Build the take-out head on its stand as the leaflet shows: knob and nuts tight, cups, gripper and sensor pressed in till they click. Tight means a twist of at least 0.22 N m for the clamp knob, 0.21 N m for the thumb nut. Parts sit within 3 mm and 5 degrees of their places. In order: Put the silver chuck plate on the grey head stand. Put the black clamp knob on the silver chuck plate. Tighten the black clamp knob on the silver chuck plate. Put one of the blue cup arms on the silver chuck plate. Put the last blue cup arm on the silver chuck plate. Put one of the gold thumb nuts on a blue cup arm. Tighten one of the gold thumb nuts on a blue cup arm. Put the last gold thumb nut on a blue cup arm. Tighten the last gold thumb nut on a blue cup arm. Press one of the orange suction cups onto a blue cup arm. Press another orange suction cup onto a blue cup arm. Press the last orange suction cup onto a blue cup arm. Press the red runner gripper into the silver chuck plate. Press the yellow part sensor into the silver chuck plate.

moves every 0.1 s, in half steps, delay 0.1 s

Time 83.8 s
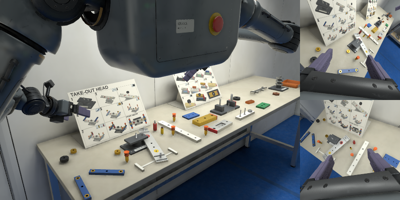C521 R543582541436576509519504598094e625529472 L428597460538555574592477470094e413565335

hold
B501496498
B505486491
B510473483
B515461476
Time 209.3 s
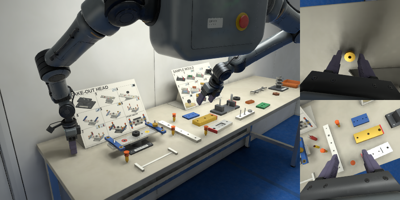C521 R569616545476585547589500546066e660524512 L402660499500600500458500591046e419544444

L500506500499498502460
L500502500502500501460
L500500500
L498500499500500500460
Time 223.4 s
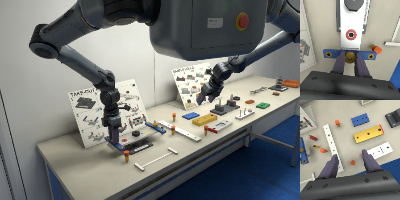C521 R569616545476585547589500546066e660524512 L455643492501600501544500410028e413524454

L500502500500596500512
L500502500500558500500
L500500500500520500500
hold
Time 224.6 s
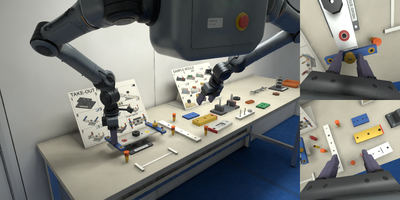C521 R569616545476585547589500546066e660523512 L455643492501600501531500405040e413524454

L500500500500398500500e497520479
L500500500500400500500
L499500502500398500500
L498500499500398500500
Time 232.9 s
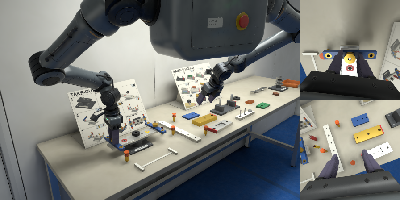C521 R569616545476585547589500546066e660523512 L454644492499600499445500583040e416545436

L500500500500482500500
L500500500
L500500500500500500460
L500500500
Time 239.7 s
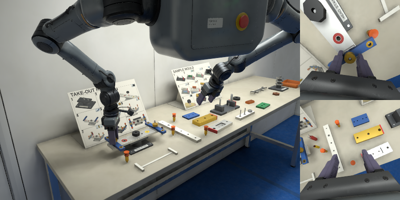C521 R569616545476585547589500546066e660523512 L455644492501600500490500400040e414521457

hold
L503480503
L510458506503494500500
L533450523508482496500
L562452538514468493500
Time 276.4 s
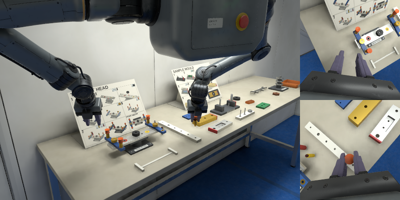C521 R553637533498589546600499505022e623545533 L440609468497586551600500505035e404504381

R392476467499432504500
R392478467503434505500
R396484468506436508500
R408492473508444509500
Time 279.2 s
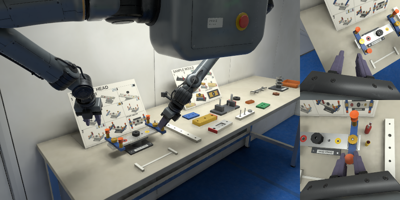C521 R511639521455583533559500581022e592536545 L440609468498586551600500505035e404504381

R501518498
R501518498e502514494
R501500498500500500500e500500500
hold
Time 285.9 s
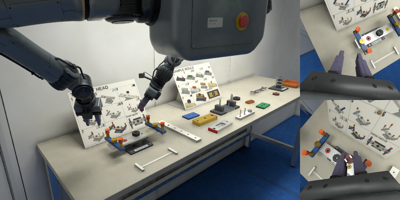C521 R482617527443582505509500600021e584520551 L440609468497586551600500505035e404504381

R430516400500472503500e410518474
R438538412500476503500e422534466
R449560426499480502500
R465574448499486502500
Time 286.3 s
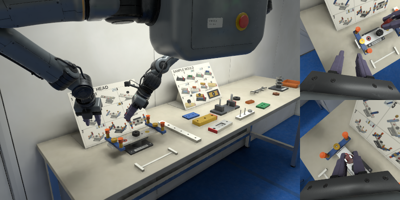C521 R467623506442581494489500599021e565525546 L440609468497586551600500505035e404504381

R480576471500492503500
R493560489502496501500
R500540497
R500520503
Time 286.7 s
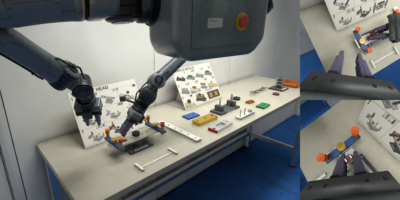C521 R463637500442581490484500599021e558536538 L440609468497586551600500505035e404504381

hold
hold
hold
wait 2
R502504501500504500500
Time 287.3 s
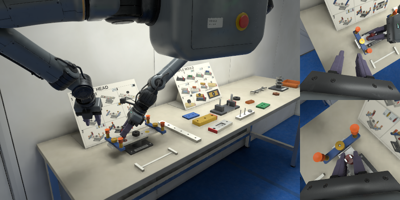C521 R463639500442581491484500599021e557537536 L440609468498586551600500505035e404504381

R502510501499506502500
R502512501499506502500
R500508503
R500508500
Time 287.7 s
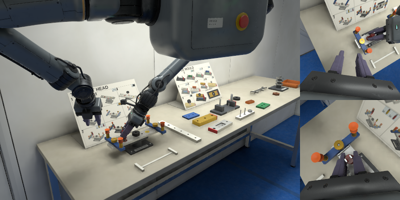C521 R464641500441580492487500599021e558539536 L440609468498586551600500505035e404504381

R500508497
R501506498
R500506500
R500508500
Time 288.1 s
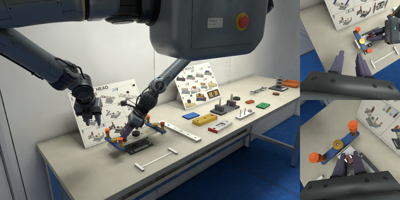C521 R463642500441580492488500599021e558540535 L440609468497586551600500505035e404504381

R500506500
R500506500
R500506500
R500508500
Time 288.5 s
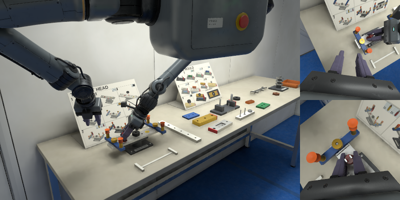C521 R463644500441580492488500599021e558541534 L440608468498586551600500505035e404504381

R500510500
R502512501
R502514501
R502518501
R500518500
R502520501
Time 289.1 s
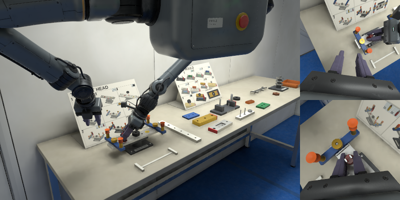C521 R463644500440580492488500599021e558541534 L440609468498586551600500505035e404504381

R498500499500500500500
R500500500500500497500
hold
R500500500
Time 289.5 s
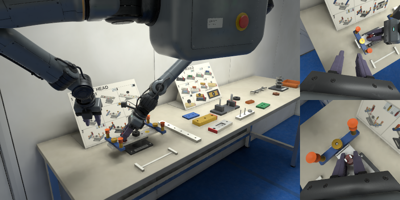C521 R463644500440580492488500599021e558541534 L440609468498586551600500505035e404504381

hold
hold
R502498501
R502498501500500497500
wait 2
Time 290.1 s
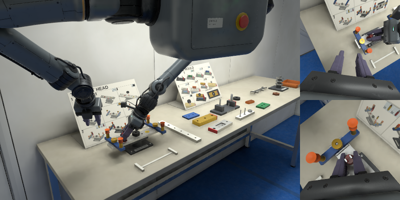C521 R463644500441580492488500599021e558541534 L440609468497586551600500505035e404504381

hold
hold
hold
R500498500500500500511
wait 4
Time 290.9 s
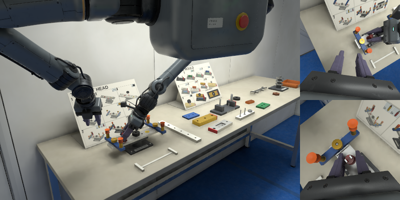C521 R463643500441580492488500599032e558541534 L440608468497586551600500505035e404504381

R503500500
R503488500
R502468501
R506442505
R516414508498498499500
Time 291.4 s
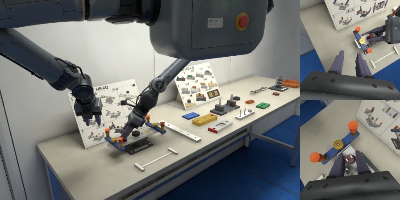C521 R464640500441580493488500599032e558539536 L440609468498586551600500505035e404504381

R532400521498496499500
R550406539500492500500
R569428555501490498500
R583454566500486497500
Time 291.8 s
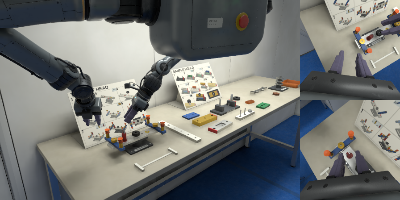C521 R471620505441580491485500599032e568525546 L440608468498586551600500505035e404504381

R589478574500484497500e589444530
R594494578498484499500
R591502578498484499500
R591508578500484500500e594490500
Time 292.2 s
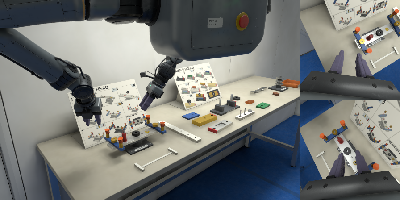C521 R490613521444581485474500597032e588513553 L440608468498586551600500505035e404504381

R586522575500484500500e580502494
R578546565498486499500
R557572553500488500500
R536598535500492500500e499560486
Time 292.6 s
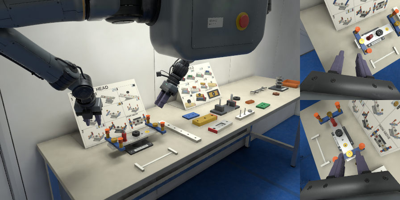C521 R509619537446581478463501593032e604512552 L440609468498586551600500505035e404504381

R517604517e484574482
R505596504
R497574500
R497552500
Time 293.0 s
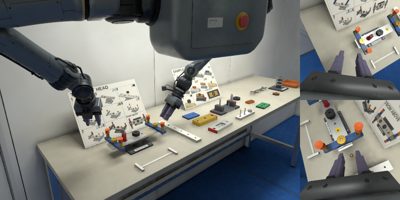C521 R514640542447581475459501591032e601526549 L440608468497586551600500505035e404504381

R499530502
hold
hold
hold
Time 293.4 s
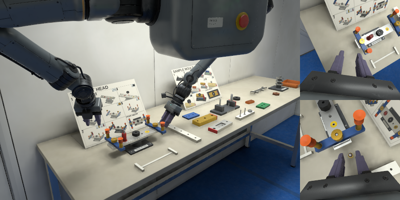C521 R514648542447581476459501591032e597532547 L440609468497586551600500505035e404504381

hold
R497510497
R495520496503498500500
R491528495
R491530495
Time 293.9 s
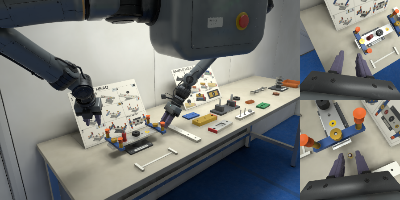C521 R513650542447581476459500591032e596533547 L440609468497586551600500505035e404504381

R493526496
R493520496
R496514499
R497510497500500500468
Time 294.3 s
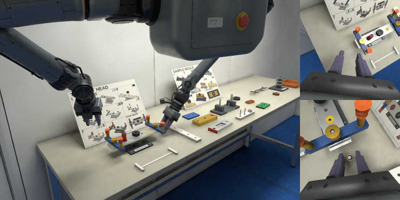C521 R511656541447582476459500591032e592537544 L440609468497586551600500505035e404504381

R498506499
hold
hold
R502500501
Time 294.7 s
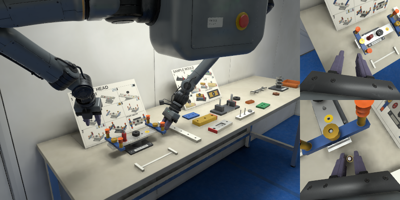C521 R511657541447581476459500591017e591539544 L440609468497586551600500505035e404504381

hold
R500498500
R500484500
R500466500
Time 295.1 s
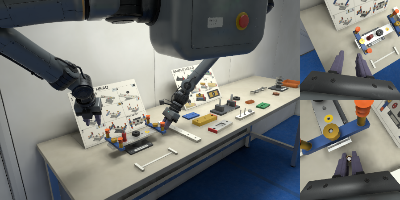C521 R511656541447582476459500591014e591538544 L440609468497586551600500505035e404504381

R502440501
R498418499500502500500
R488402490498510499500
R472400474500520497500
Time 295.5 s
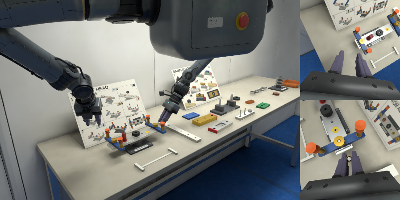C521 R511641540447582478461499592014e597530548 L440609468498586551600500505035e404504381

R449412455500536497500
R431432440501548498500e485496503
R429452435500550500500e464514499
R437470445500546503500e458528494
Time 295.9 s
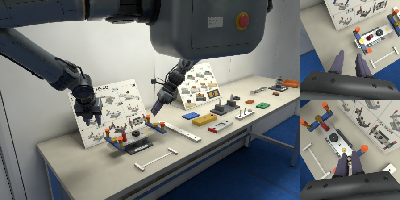C521 R499624530444583494489500599014e600523550 L440609468498586551600500505035e404504381

R460504464500532503500
R480536481500516503500
R492564494500506503500
R498578499
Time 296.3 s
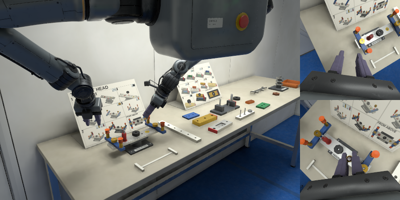C521 R491627523443582506510500600014e592531548 L440609468497586551600500505035e404504381

R501564498
R501542498
R502522501
hold
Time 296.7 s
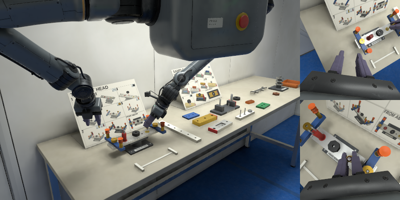C521 R491639523442581506510500600014e590538544 L440609468497586551600500505035e404504381

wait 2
R499502502
R499506502
R499510502
R500510500
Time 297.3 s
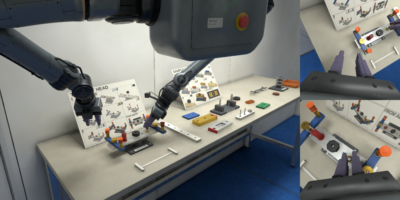C521 R491640523442581506510500600014e589539543 L440609468497586551600500505035e404504381

R501508498
R500508500
R500508500
R500506500
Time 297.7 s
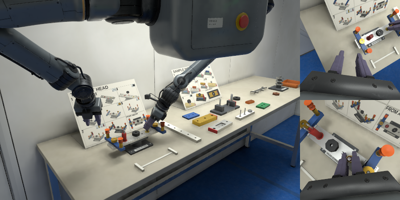C521 R491642523442581506510500600014e589540543 L440609468498586551600500505035e404504381

R500508500
R500506500
R500506500
R502506501
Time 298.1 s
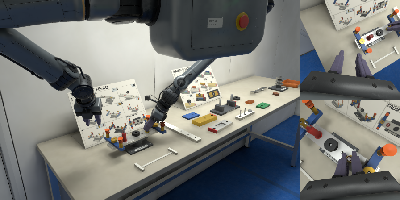C521 R491644523442581506510500600014e588541542 L440609468497586551600500505035e404504381

R502506501
R500508500
R500512500
R502514501
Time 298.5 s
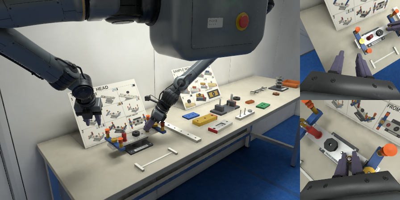C521 R491644523442581506510500600014e588541542 L440609468498586551600500505035e404504381

R502516501
R502518501
R502520501
R500500500
hold
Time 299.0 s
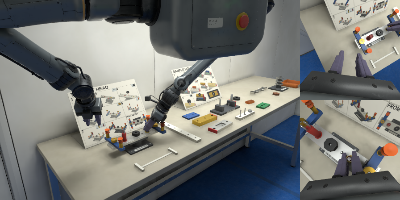C521 R491644523442581506510500600014e588542542 L440609468498586551600500505035e404504381

hold
hold
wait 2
R500498500
R500498500500502500500
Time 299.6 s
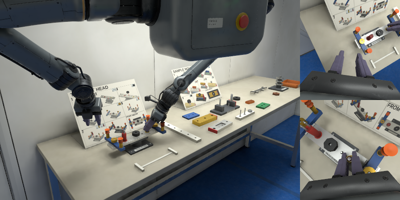C521 R491644523442581506510500600014e588542542 L440608468497586551600500505035e404504381

hold
R500496500
hold
hold
hold
R500500500
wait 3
R500500500500500500512
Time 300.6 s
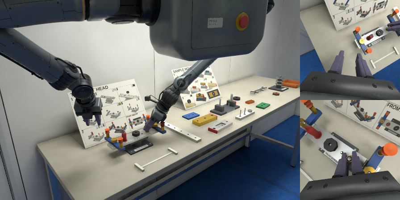C521 R491644523442581506511500599014e588542542 L440609468498586551600500505035e404504381

hold
hold
hold
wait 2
R502492501
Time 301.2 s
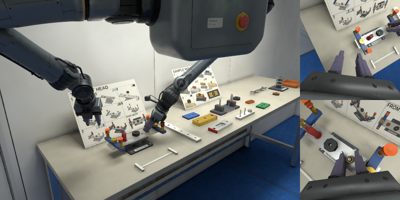C521 R490644523442581506511500599026e588542542 L440609468497586551600500505035e404504381

R504470501
R513444503498504499533
R529418509497512497500
R548406514497522495500
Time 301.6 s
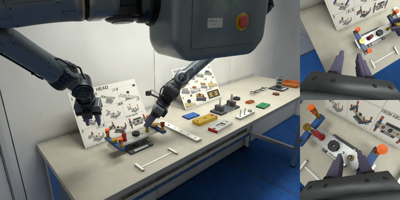C521 R493635523443582507513501599048e591538544 L440609468498586551600500505035e404504381

R573414522495536491500
R595430530495548491500
R610450537498558490500e577468499
R619468542498566493500e573476491
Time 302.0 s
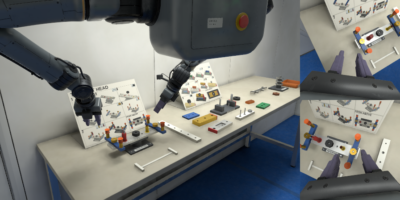C521 R511617529452585521542502591059e607528547 L440609468498586551600500505035e404504381

R619480545500570497500
R616496542503566500500
R598518532506556502500
R572532523506542502500
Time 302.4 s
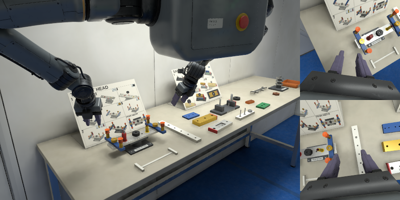C521 R536614538468585541580501559059e624525543 L440609468498586551600500505035e404504381

R541536513504522501500
R516528506503508500500
R503514503
R500504500
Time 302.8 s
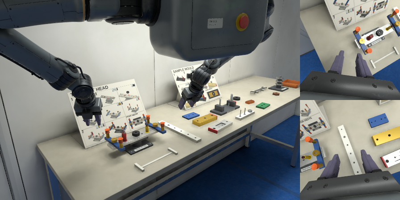C521 R544621540475584548589500546059e629526540 L440609468497586551600500505035e404504381

hold
hold
hold
hold
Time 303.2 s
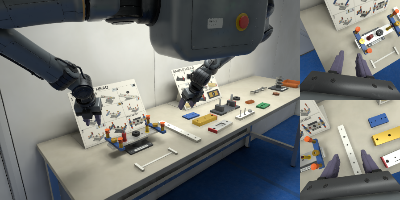C521 R544621540475584548589500547059e629526540 L440609468497586551600500505035e404504381

hold
hold
hold
hold
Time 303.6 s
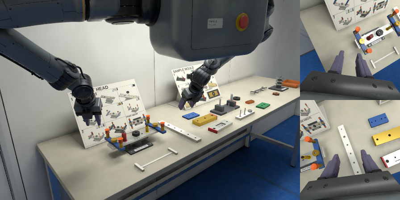C521 R544621540475584548588500547059e629526540 L440609468498586551600500505035e404504381

done
